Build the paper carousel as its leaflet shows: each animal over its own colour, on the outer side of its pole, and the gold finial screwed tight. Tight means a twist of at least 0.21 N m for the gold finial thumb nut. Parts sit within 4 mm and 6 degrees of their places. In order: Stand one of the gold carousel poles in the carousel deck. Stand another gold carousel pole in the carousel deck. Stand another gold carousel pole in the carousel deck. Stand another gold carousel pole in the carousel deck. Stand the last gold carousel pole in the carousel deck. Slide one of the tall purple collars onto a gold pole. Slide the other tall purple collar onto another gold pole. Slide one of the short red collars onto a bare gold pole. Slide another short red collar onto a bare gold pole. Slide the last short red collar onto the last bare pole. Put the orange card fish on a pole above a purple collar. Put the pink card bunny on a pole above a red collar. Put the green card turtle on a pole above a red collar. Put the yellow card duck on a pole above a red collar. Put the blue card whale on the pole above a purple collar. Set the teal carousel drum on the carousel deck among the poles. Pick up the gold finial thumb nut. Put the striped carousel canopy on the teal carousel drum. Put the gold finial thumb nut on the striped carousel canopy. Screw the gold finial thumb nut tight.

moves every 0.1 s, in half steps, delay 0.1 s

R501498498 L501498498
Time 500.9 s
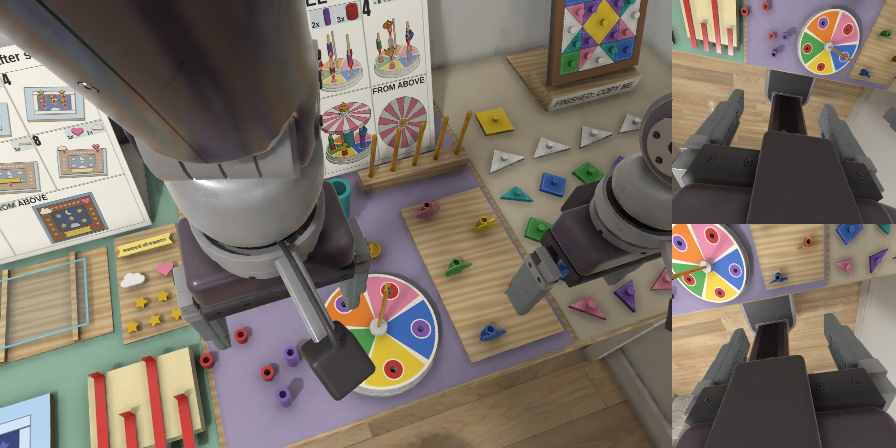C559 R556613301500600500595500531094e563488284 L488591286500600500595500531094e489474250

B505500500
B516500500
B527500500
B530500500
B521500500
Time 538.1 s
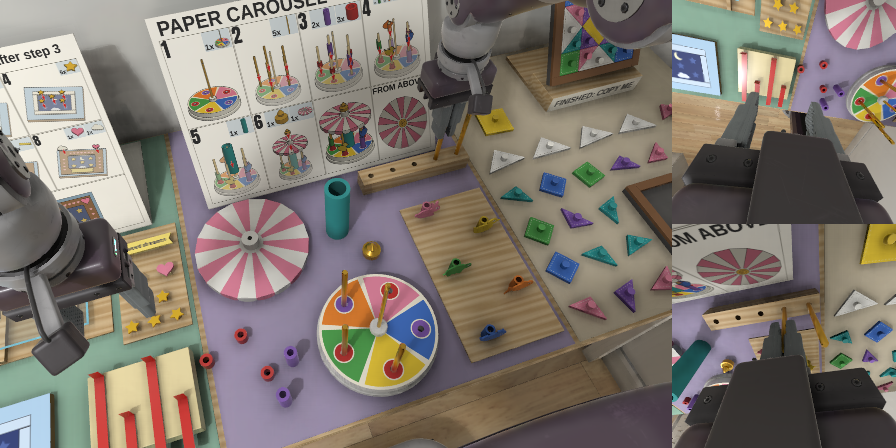C559 R541644383500600500595500531007e555544329 L441615295500600500595500531060e454493273

R500430494
R498420485
R494440455
R492470423
R491490406
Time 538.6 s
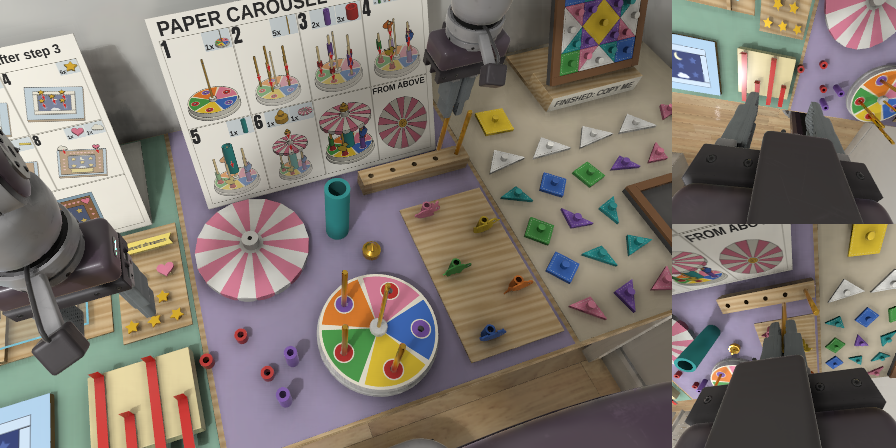C559 R540629377500600501595500531007e555525324 L441615295500600500595500531060e454493273

R490498404
R488500403
R488500403
R490500404
R492500402
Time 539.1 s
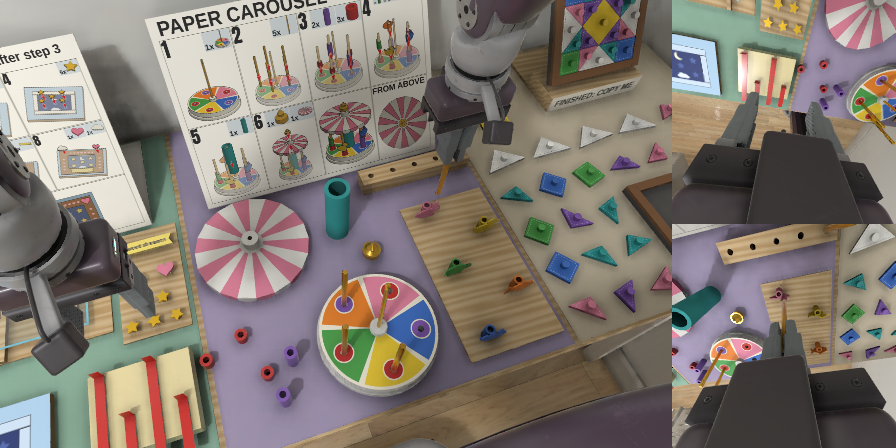C559 R536629353500600501595500531007e551513314 L441615295500600500595499531060e454493273

R492500402
R492500404
R490500402
R489502399
R484504400
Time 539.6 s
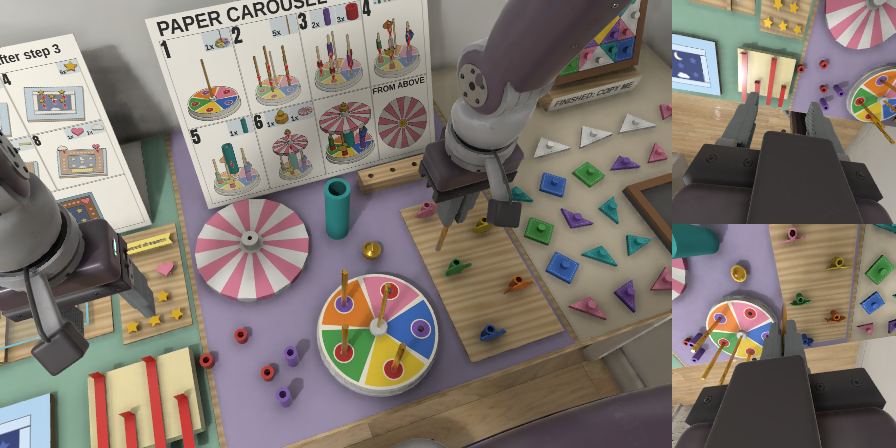C559 R533629328500600501595500531007e546507303 L441615295500600500595499531060e454493273

R481506405
R478516421
R479526442
R487534465
R496532486
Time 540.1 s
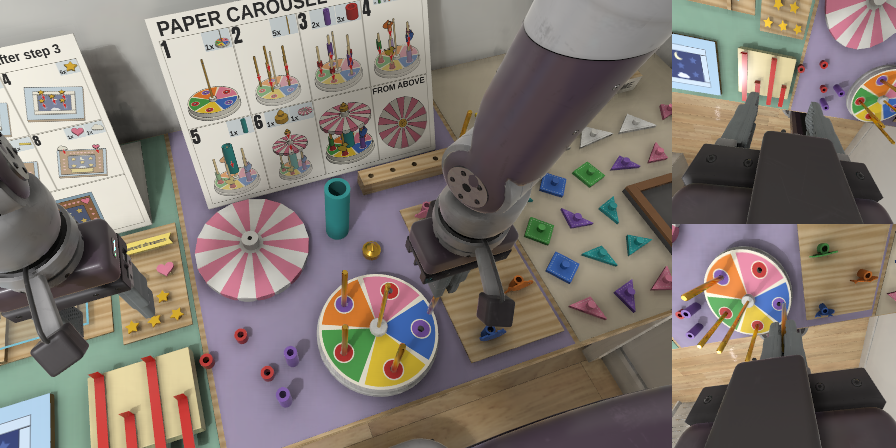C559 R528633308501600500595499531007e538509296 L441615295500600500595499531060e454493274

R501522496
hold
hold
hold
R499500498
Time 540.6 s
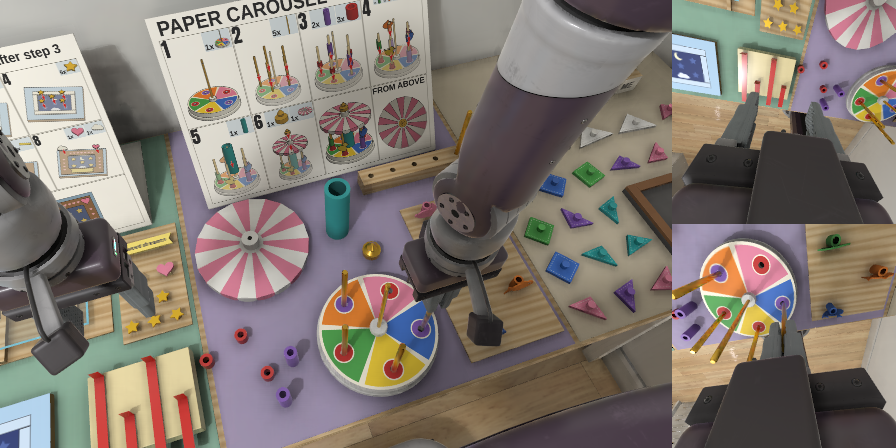C559 R528637307500600500595500531007e537511297 L441615295500600500595499531060e454493273

R497502495
R497502495
R499502496
R501504498
R501506498
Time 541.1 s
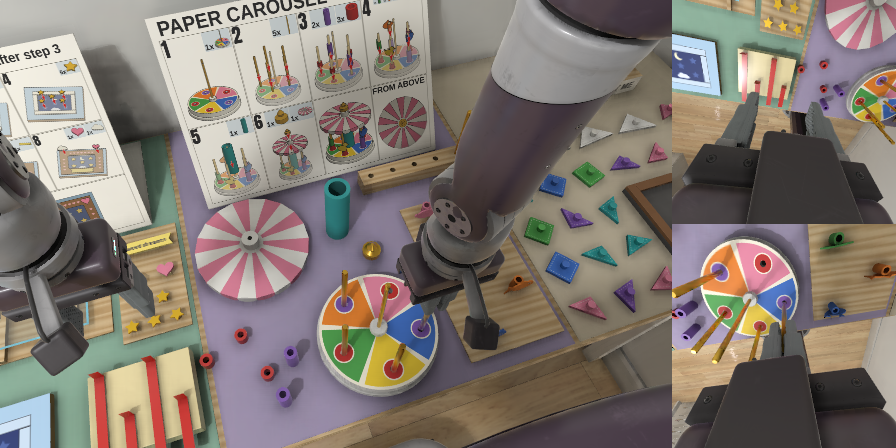C559 R527638307500600500595500531007e536512297 L441615295500600500595499531060e454493273

R501508498
R501508498
R502508499
R501510498
R501510496
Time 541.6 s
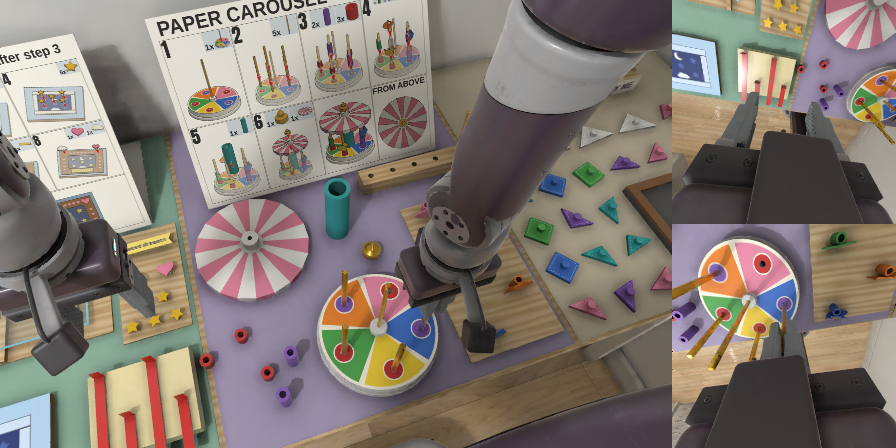C559 R527640307500600500595500531007e536514297 L441615295500600500595499531060e454493273

R501508496
R501508496e504510495 Le499500502
R501508496
R501508496
R503508497e505510495 Le499500502
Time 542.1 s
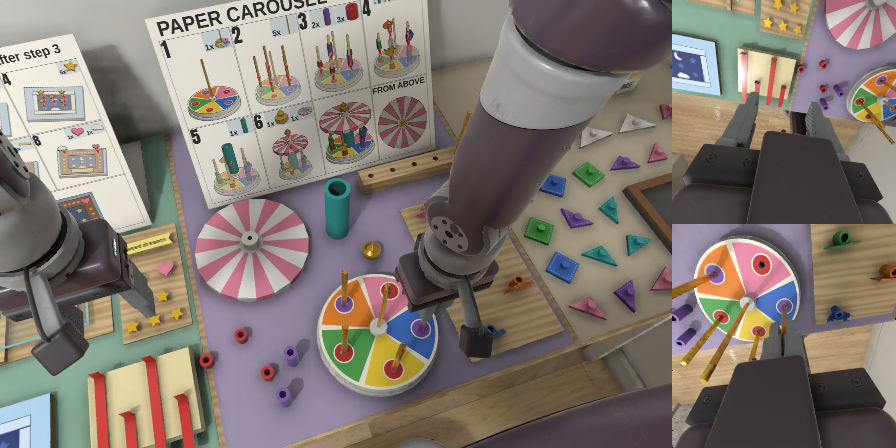C559 R527643307500600500595500531007e536517297 L441615295500600500595499531060e454493274

R501498498500500500500e500500500 Le500500500
hold
hold
hold
hold
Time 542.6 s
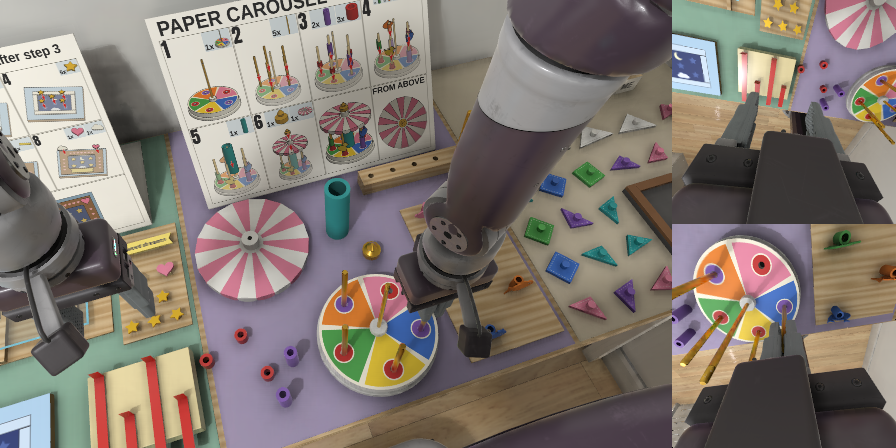C559 R527643307501600500595500531007e536517297 L441615295500600500595499531060e454493274

hold
R503500497500500500519
hold
hold
hold
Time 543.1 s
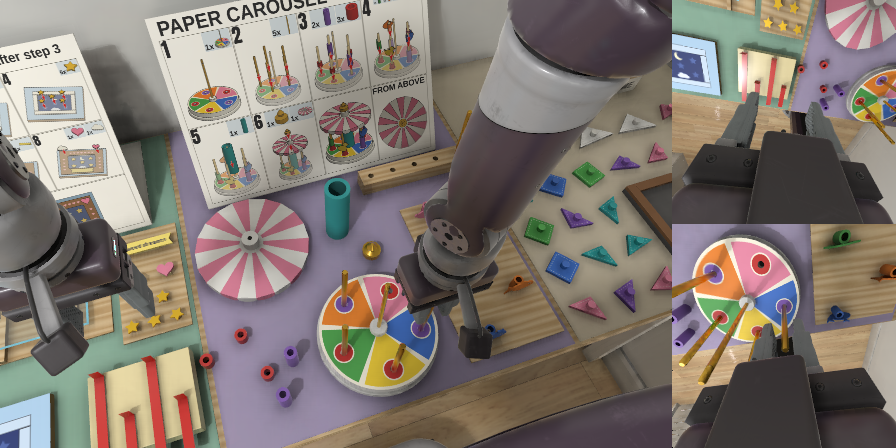C559 R527643306501600500595500531026e536517297 L441615295500600500595499531060e454493274

R502494499
R500474500
R500448500
R500436500
R502436501
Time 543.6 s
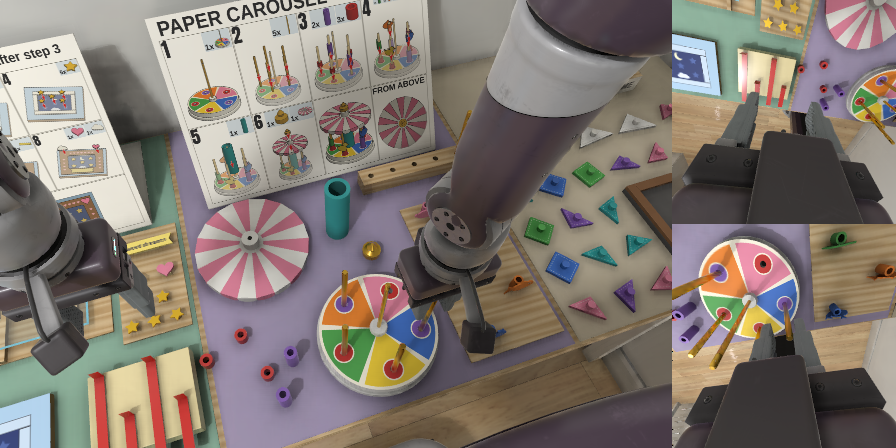C559 R527638307500600500595500531026e537512296 L441615295500600500595499531060e454493274

R502458501
hold
hold
hold
R510496515
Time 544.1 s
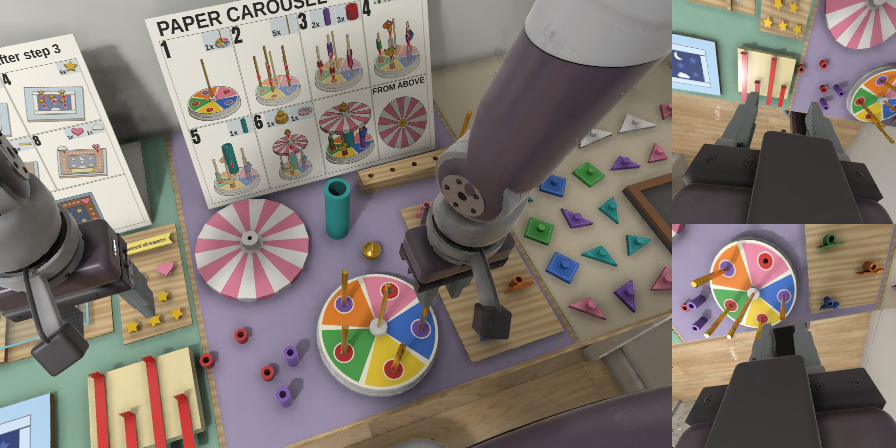C559 R527629307500600500595500531026e540505293 L441615295500600500595499531060e454493274

R521492535
R531488561
R535488576
R536490587
R535492591
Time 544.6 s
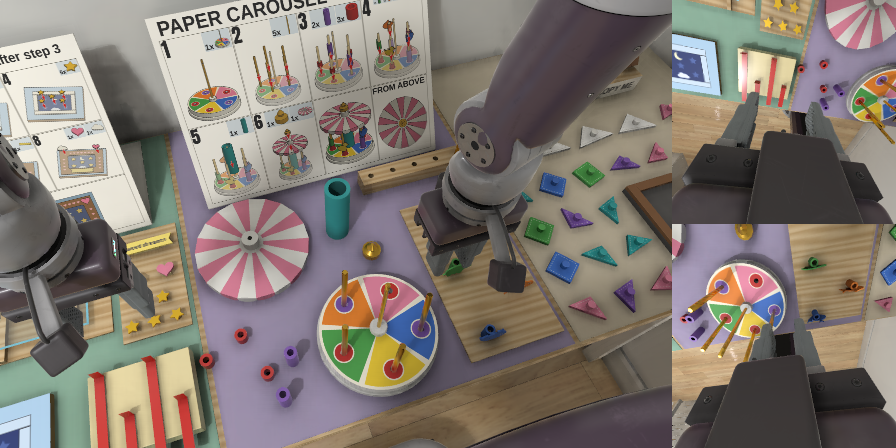C559 R533627320500600499595500531026e547505302 L441615295500600500595499531060e454493274

R532496592
R530498594
R527498595
R525498594
R524500594502500501500
